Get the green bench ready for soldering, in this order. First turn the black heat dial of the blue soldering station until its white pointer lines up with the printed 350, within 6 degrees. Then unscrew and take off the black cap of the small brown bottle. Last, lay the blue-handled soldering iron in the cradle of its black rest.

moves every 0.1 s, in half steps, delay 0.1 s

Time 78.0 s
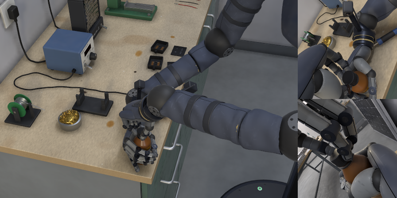C543 R502722437563514424423500436000t516540620i523549621m505545621r489547619l473588610e555687520 L495708446500600499565499424013t505467622i518435625m500443622r490458557l478459551e570641379

hold
Lt517460478i503529488m503511496r499499499l500499500
L505498509t515468482m500509496
Lt509478490i502522492m500506497
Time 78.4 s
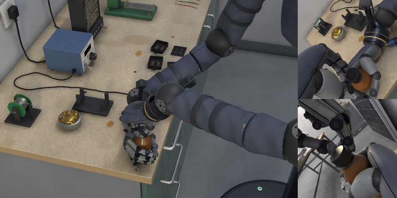C543 R502723437562514423422499437000t516539620i522548621m505545621r489548619l473588609e556688521 L494708445499600500577501436002t509459620i518435625m505451619r490458556l478458551e571643377

Lt500495498i498506498m499501498l500501500
L507500512t497501499i495499499m498498499
Lt499501499i497498500m499497500
Lt500502499i498497500m500496500
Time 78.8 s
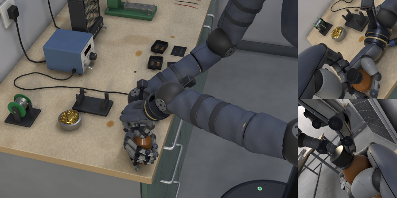C543 R502723437561514422422499438000t516539620i522548621m505545621r489548619l473588609e557688521 L494708446499600500577501437005t508463621i519434625m505451619r489457556l478459551e571643377

Lt502506501i498495500m500491502r500501501l501500501
Rt504527487i497487493r500496498l500499500 Lt505519503i501484500m500476505r500500503l501501504
Lt507526503i501484500m501466506r500501504l501501503
Lt505518502i504491500m502465504r501502507l501501505
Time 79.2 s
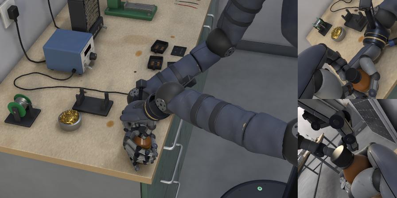C543 R502722437562514422422499438000t516540620i522549621m505545621r488548619l473588610e556688521 L495708446499600500577501436022t510471622i517426625m505442620r489458557l478459552e571643377

Ri498486493l500499500 Lt502507501i503500500m502487502l501501504
Li504503500m501502501r500499503l501501504
Lt501499500i503502500r500500502l500500502
Rt503527487i499485492l500499500 Lt501500500r500500502l500500502
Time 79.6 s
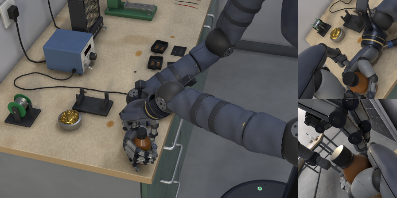C543 R502723437563514423423500437000t517540620i520549621m505545621r488546618l473586610e556688521 L495708447500600500577501436057t514488624i521418625m507414625r490460564l479461558e571643378

Li501500500m500502500l500500501
L500500500499508498500
L502500499499534498500
L501498497500556500500
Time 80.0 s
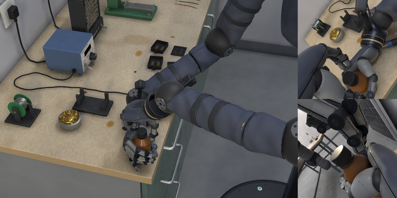C543 R502723437563514423423500437000t516539620i521549621m505545621r488546618l472585610e556688521 L495708447500600500576500434054t515488624i523419625m506419625r490460566l479461560e571643378

L499498498500568500500
L500500500500572500500
L500500500501574502500
L501498502501568502500
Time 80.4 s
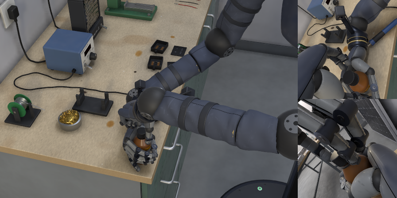C543 R502723437563514423423500437000t516539620i521549621m505545621r488546618l472585610e556688521 L495708446501600500539499408054t515488624i523419625m507419625r490460566l479461560e568644384

L501498502500542500500
hold
hold
hold
